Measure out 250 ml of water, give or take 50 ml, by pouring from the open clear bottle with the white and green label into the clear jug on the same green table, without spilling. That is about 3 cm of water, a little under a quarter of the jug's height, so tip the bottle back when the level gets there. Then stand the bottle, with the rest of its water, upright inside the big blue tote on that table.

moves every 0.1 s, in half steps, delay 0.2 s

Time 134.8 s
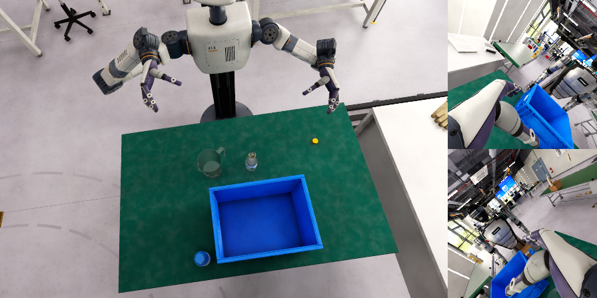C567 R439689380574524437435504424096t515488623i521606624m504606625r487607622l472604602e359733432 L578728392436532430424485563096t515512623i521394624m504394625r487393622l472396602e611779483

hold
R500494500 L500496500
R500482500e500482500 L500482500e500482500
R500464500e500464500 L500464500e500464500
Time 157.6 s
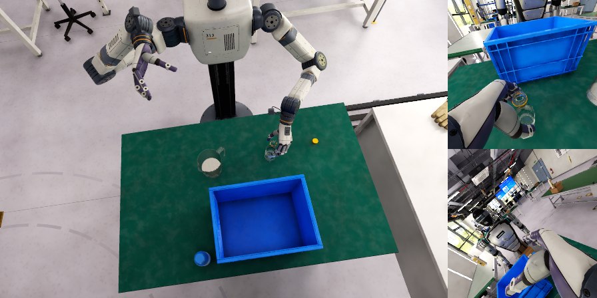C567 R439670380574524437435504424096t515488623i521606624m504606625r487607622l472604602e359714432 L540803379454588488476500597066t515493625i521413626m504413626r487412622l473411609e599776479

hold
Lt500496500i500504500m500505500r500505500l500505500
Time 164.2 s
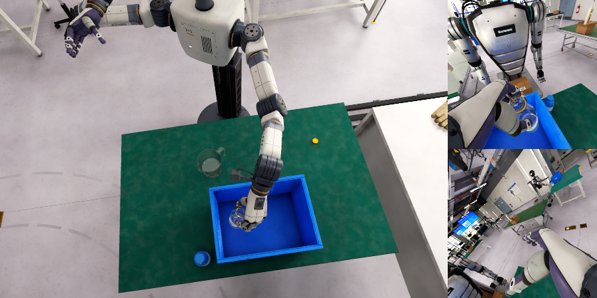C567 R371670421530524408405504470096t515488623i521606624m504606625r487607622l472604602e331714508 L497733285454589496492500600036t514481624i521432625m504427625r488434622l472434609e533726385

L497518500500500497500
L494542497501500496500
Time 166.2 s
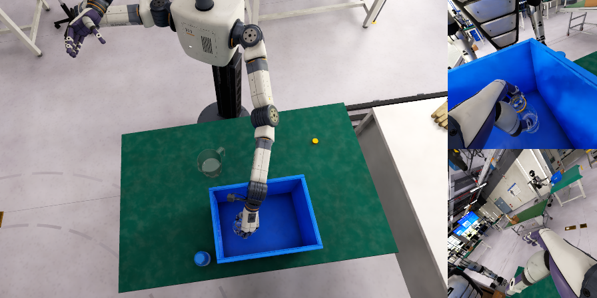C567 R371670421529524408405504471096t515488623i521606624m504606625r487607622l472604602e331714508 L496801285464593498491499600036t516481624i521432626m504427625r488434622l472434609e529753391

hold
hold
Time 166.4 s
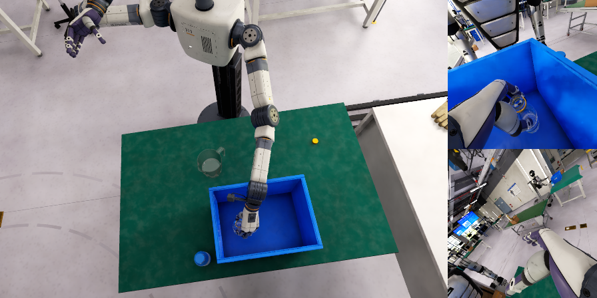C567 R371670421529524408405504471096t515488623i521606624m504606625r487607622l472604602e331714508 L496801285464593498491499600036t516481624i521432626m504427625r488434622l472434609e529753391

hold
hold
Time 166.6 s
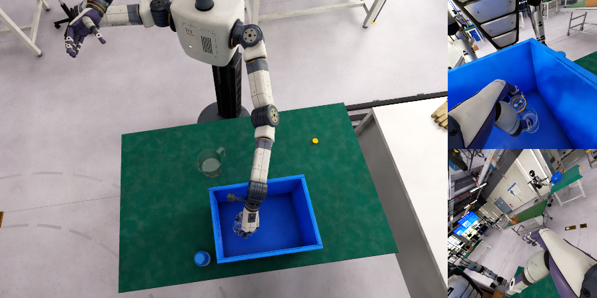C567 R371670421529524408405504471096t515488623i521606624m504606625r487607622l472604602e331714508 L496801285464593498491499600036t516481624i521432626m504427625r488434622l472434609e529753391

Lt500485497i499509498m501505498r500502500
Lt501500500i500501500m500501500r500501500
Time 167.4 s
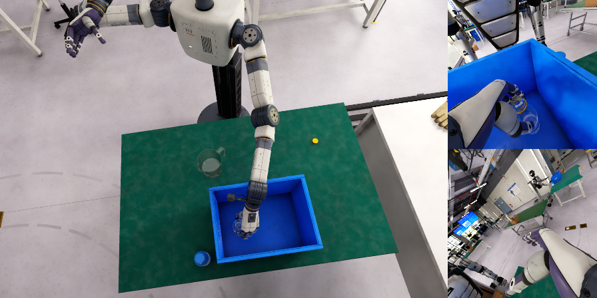C567 R371670421529524408405504471096t515488623i521606624m504606625r487607622l472604602e331714508 L496800285464593498491499600065t516494625i521414626m504413625r487418622l472413610e529753391

Lt500501500l500497499
hold
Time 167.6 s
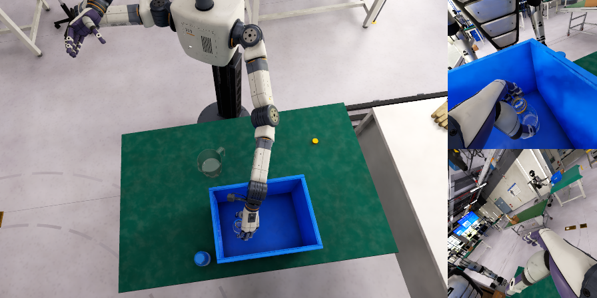C567 R371670421529524408405504471096t515488623i521606624m504606625r487607622l472604602e331714508 L496800285464593498491499600072t515497625i521410626m504411625r487412622l473411609e529753391

L500496500
L500490500l500499500
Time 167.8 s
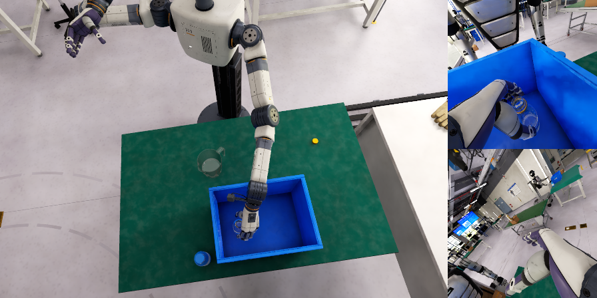C567 R371670421529524408405504471096t515488623i521606624m504606625r487607622l472604602e331714508 L496800285464593498491499600072t515497625i521410626m504410625r487410622l472409609e529753391

L500472500
L500452500
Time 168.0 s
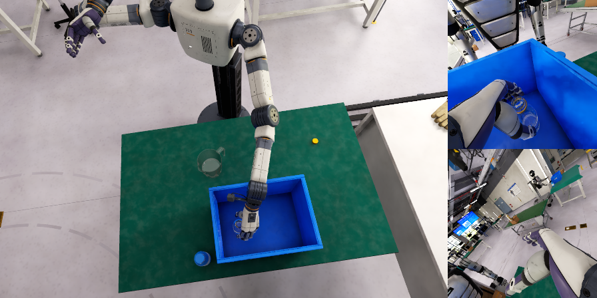C567 R371670421529524408405504471096t515488623i521606624m504606625r487607622l472604602e331714508 L496799285464593498491499600072t515497625i521410626m504410625r487410622l472408608e529753391

L501428501e524478496
L500410503
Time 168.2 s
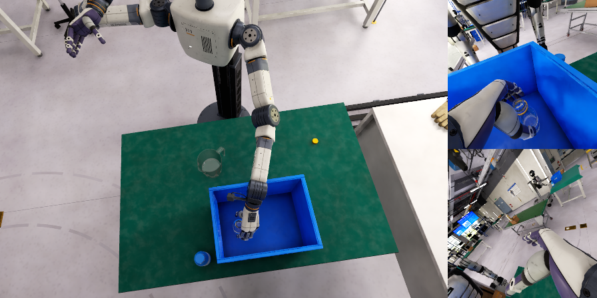C567 R371670421529524408405504471096t515488623i521606624m504606625r487607622l472604602e331714508 L496794284464593498491499600072t515497625i521410626m504410625r487410622l472409609e530753391

L501398507
L501394510
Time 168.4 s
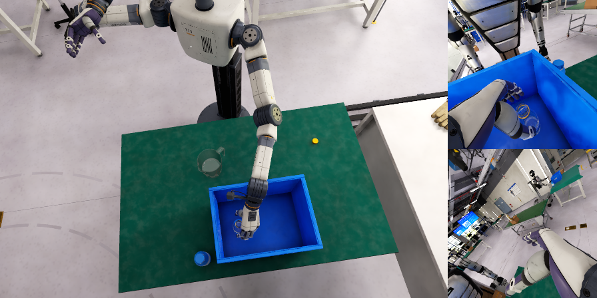C567 R371670421529524408405504471096t515488623i521606624m504606625r487607622l472604602e331714508 L496784285464593498491499600072t515497625i521410626m504410625r487410622l472409609e533750390

L503398520i500501500
L503402534
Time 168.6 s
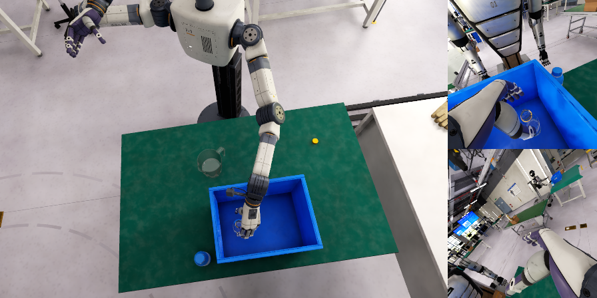C567 R371670421529524408405504471096t515488623i521606624m504606625r487607622l472604602e331714508 L497774286464593497491499600072t515497625i521410626m504410625r487410622l472409609e535747390

L506420554
L509442573
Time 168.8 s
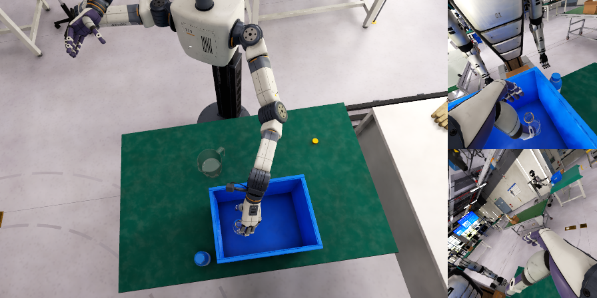C567 R371670421529524408405504470096t515488623i521606624m504606625r487607622l472604602e331714508 L497764290464593497491499600071t515497625i521411626m504410625r487410622l472409609e538745390

L507466578
L507482564
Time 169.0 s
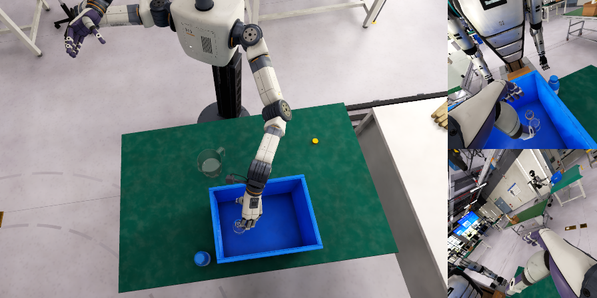C567 R371670421530524408405504470096t515488623i521606624m504606625r487607622l472604602e331714508 L498760295464593497491500600071t515497625i521411626m504410625r487410622l472409609e544747392

L504494541
hold
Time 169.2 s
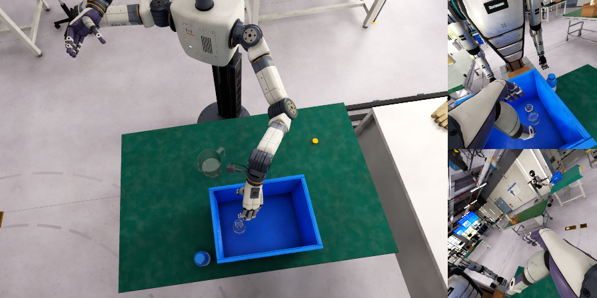C567 R371670421530524408405504470096t515488623i521606624m504606625r487607622l472604602e331714508 L499758303464593497491500600071t515497625i521411626m504410625r487410622l472409609e549749395

L499502504
hold
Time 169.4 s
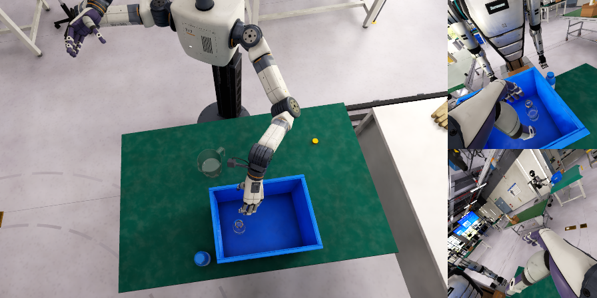C567 R371670421529524408405504471096t515488623i521606624m504606625r487607622l472604602e331714508 L499758305464593497491499600071t515497625i521411626m504410625r487410622l472409609e551749396

hold
hold
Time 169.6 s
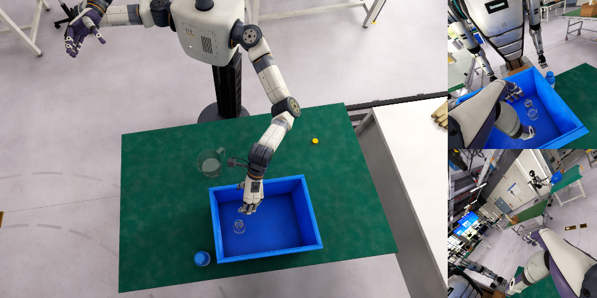C567 R371670421529524408405504471096t515488623i521606624m504606625r487607622l472604602e331714508 L499758304464593498491499600071t515497625i521411626m504410625r487410622l472409609e551749396

hold
hold
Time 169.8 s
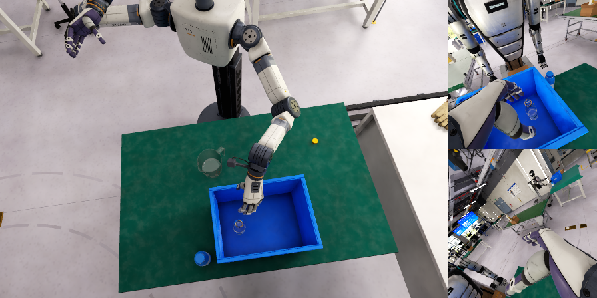C567 R371670421529524408405504471096t515488623i521606624m504606625r487607622l472604602e331714508 L499758305464593498491499600071t515497625i521411626m504410625r487410622l472409609e551749396

hold
hold
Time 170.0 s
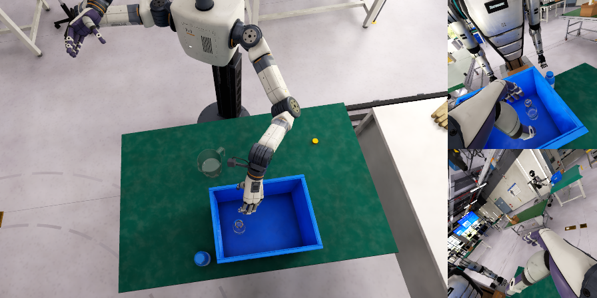C567 R371670421529524408405504471096t515488623i521606624m504606625r487607622l472604602e331714508 L499758305464593498491499600071t515497625i521411626m504410625r487410622l472409609e551749396

hold
hold
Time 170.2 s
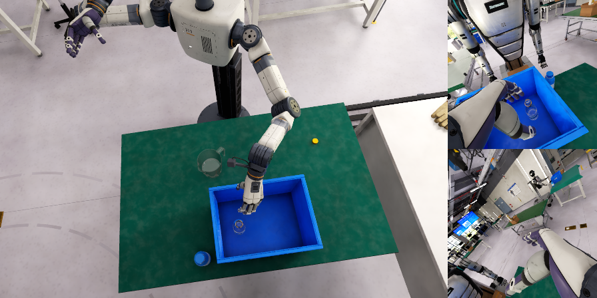C567 R371670421529524408405504471096t515488623i521606624m504606625r487607622l472604602e331714508 L499758304464593498491499600071t515497625i521411626m504410625r487410622l472409609e551749396

hold
hold
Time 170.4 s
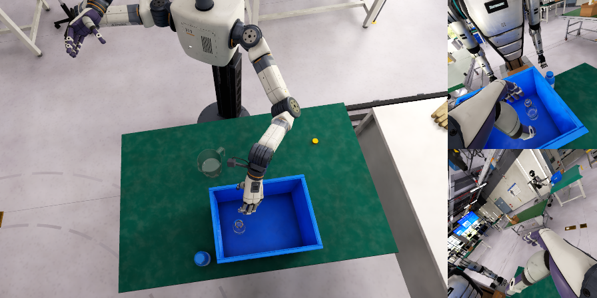C567 R371670421529524408405504471096t515488623i521606624m504606625r487607622l472604602e331714508 L499758305464593498491499600071t515497625i521411626m504410625r487410622l472409609e551749396

hold
hold
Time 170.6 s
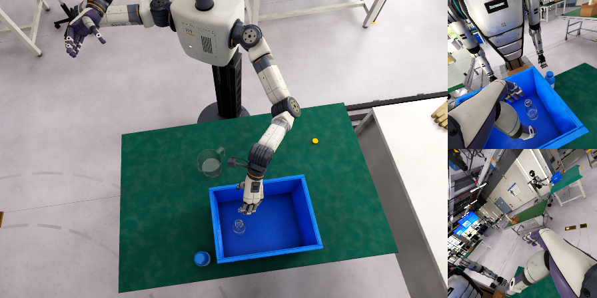C567 R371670421529524408405504471096t515488623i521606624m504606625r487607622l472604602e331714508 L499758305464593498491499600071t515497625i521411626m504410625r487410622l472409609e551749396

hold
hold
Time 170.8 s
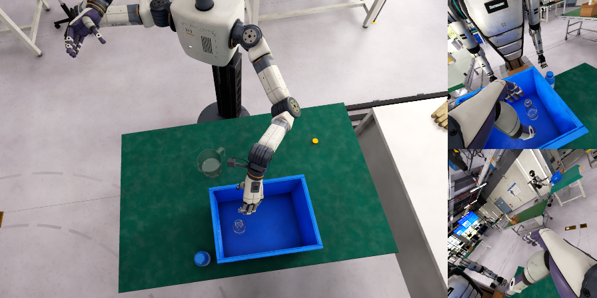C567 R371670421529524408405504471096t515488623i521606624m504606625r487607622l472604602e331714508 L499758304464593498491499600071t515497625i521411626m504410625r487410622l472409609e551749396

hold
hold
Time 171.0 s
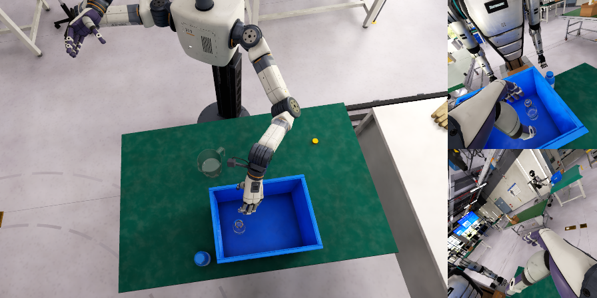C567 R371670421529524408405504471096t515488623i521606624m504606625r487607622l472604602e331714508 L499758305464593498491499600071t515497625i521411626m504410625r487410622l472409609e551749396

done
